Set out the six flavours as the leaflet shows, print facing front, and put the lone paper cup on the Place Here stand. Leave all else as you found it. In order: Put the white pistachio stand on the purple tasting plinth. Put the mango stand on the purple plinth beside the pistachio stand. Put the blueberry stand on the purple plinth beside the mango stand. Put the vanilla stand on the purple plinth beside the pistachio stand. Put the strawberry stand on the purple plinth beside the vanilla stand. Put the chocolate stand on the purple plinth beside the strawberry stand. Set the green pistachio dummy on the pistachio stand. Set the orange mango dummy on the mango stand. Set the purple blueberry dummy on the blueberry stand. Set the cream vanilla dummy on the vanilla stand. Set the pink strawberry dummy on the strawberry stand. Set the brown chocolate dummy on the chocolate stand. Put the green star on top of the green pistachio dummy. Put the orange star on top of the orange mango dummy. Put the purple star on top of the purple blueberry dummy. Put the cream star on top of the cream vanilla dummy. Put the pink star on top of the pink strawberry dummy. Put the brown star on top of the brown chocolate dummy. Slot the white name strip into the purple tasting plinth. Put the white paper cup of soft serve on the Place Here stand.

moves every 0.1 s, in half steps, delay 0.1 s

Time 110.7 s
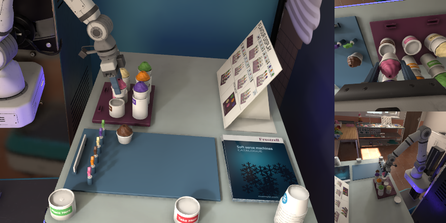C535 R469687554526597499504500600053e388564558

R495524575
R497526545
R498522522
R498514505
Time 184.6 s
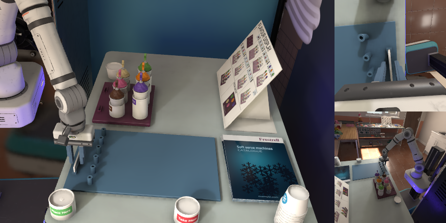C535 R443710475500600500400500503022e402579517

hold
hold
hold
hold
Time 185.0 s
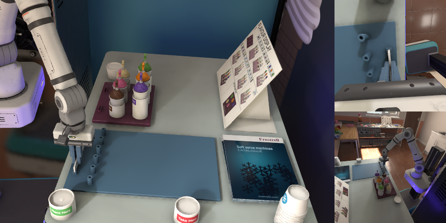C535 R443710476500600500400500503004e402579517

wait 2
R500490500
R501478502
R501466511499500498500
R502460529
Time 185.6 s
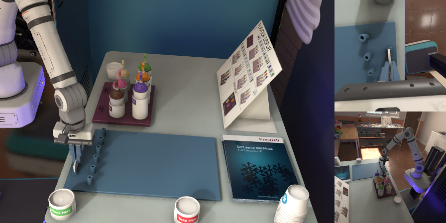C535 R443707476500600500400500503004e401578519

R505462559502500495500
R506468587502500492500
R507476605501500490500
R507480614502500492500
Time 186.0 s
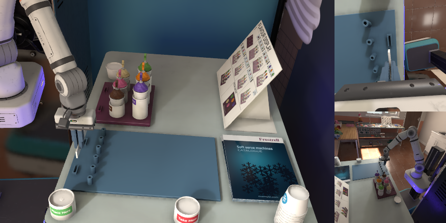C535 R444700489504600500400504503004e395571531

R509486618504502491500
R511492617503502489500
R509496618503500489500
R509498618503500489500
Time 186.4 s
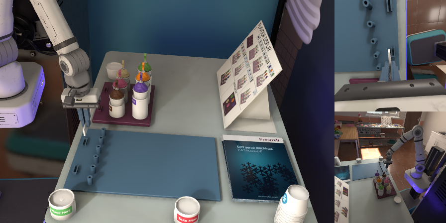C535 R447698515512599501401512504004e390566543

R509500618503500489500
R508504616503500489500
R508508616503500489500
R508512612504500491500
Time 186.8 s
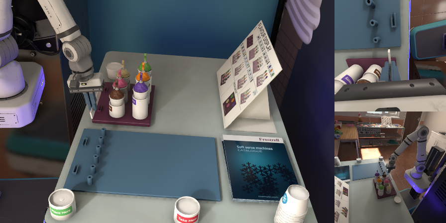C535 R448699536518598502402518504004e387564552

R508516598504500491500
R506522579503500494500
R506522549503500496500
R504520525
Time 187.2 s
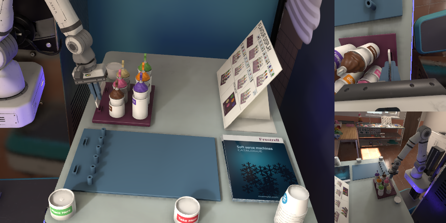C535 R449702554523597504403523504004e391565557

R502512508
hold
hold
R500500500499500498500
